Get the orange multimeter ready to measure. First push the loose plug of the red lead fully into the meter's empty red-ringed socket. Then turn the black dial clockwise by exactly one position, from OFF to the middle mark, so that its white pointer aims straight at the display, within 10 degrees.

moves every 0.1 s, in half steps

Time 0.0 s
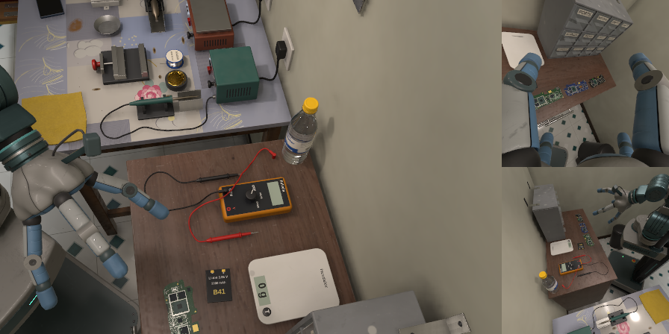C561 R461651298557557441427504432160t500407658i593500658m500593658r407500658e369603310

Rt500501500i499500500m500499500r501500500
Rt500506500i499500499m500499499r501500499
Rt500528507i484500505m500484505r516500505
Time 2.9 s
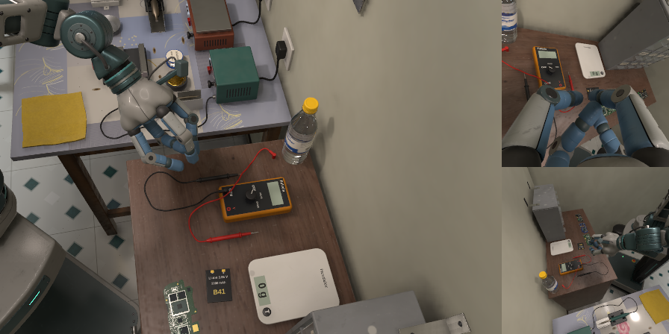C561 R484676352560565453437501422021t500482657i521500658m500522658r516500634e405600349

R545546581503492503500r505500491
R547548581503492503500r504500492
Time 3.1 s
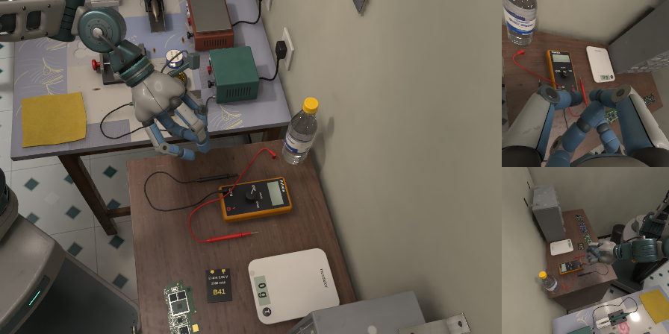C561 R490682363560566455440500420021t500482657i521500659m500522658r520500628e410604356

R549550577503490503500
R549552574503490503500r503500493
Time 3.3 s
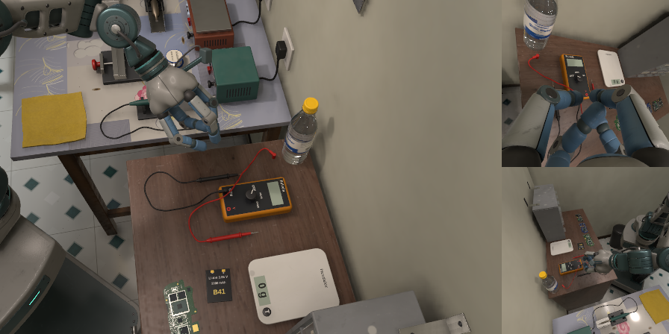C561 R495687371561567457442500418021t500482657i521500659m500522658r521500625e415609362

R552554572503490503500r503500493
R555558566503492503500r503500493
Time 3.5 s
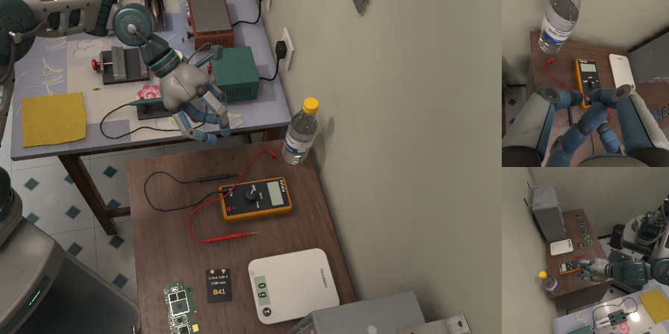C561 R500693379561568459445499417021t500482657i521500659m500522658r522500622e420615368

R558562558503492503500r502500493
R563564548504492502500r501500494
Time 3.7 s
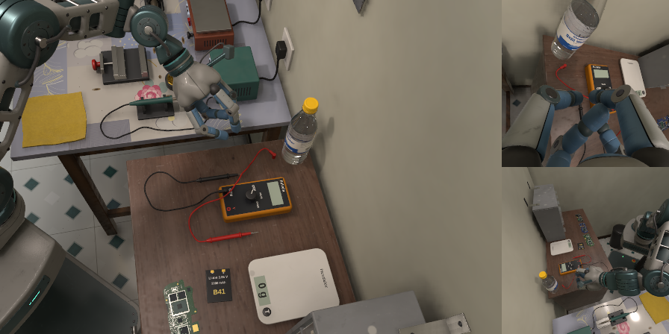C561 R506700385561569461446499416021t500482657i520500658m500522658r524500618e425622372

R561564534506490503500r501500494
R556560517503490503500r501500494
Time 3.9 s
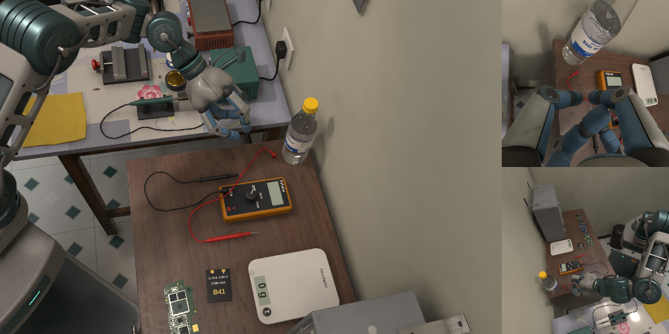C561 R512707389561571463449500414021t500482657i519500658m500522658r524500614e430629375

R548548502503492503500r501500494
R536536494r500500494
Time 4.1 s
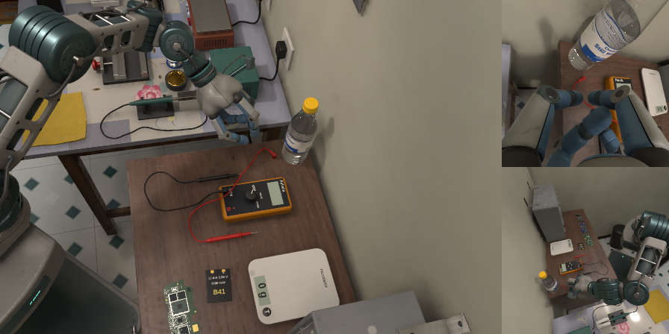C561 R517713390561571465451499413021t500482657i518500658m500522658r525500611e434633375

R520516492503496500500r500500495
Rr500500495
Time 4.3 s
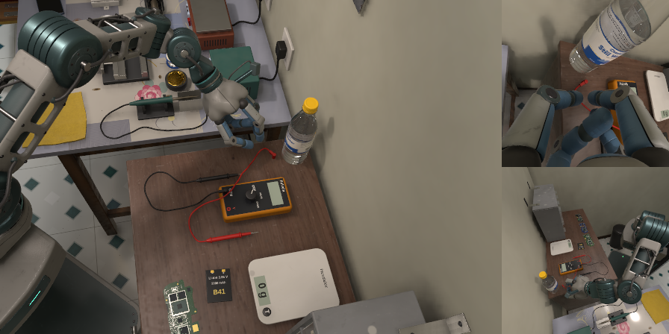C561 R519715389561572466452499413021t500482657i518500658m500522658r525500608e436634374

R500498500r500500495
Rr499500495
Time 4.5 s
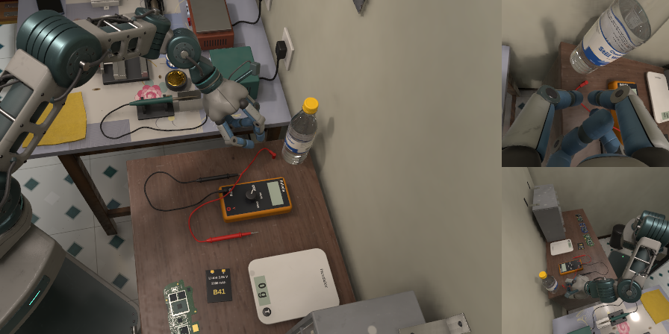C561 R519715389561572467453500412021t500482657i518500658m500522658r524500604e436634374

Rr500500497
R514504495r500500497
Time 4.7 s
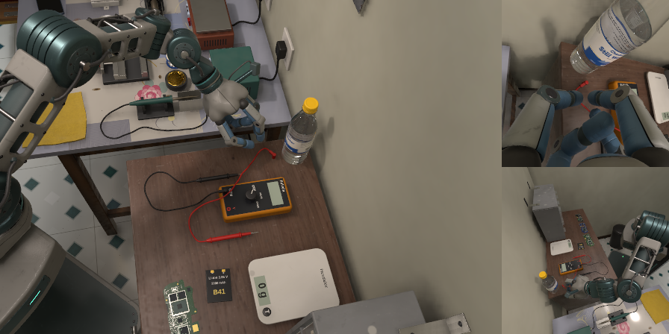C561 R520715389561572467453500412021t500482657i518500658m500522658r524500602e436634374

R536512486r500500497
R552524480
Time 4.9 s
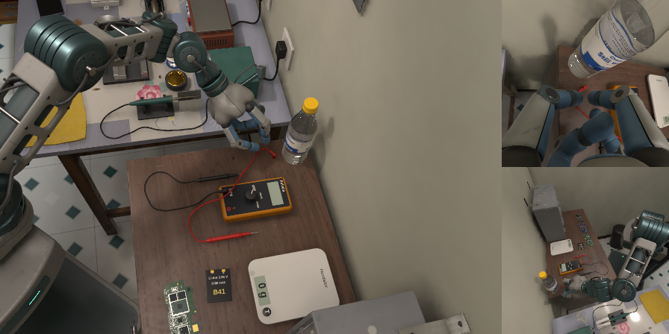C561 R524717387561572467453500412021t500482657i518500658m500522658r524500600e438636373

R555530480r499500497
R542528486
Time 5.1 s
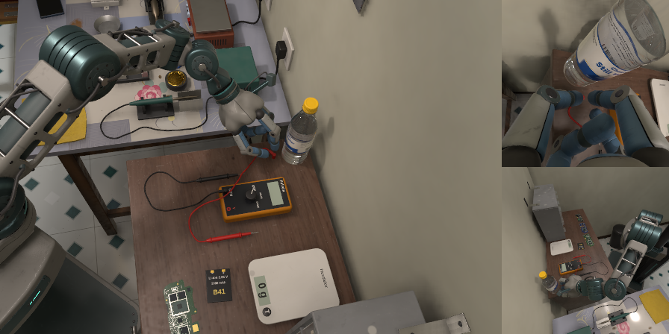C561 R529719386561572467452500412021t500482657i518500658m500522658r524500599e442640372

R527526491
R514522495
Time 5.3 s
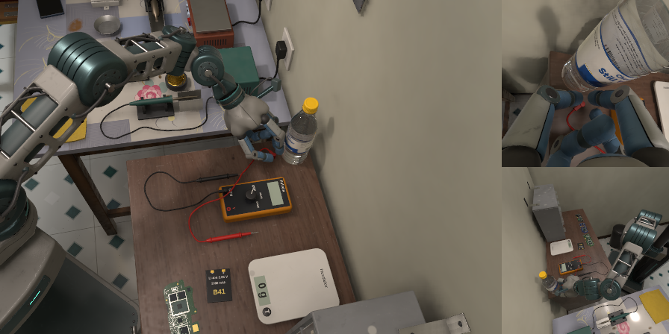C561 R532723384561572467452500412021t500482657i518500658m500522658r523500598e445643372

R504518499
R500514500
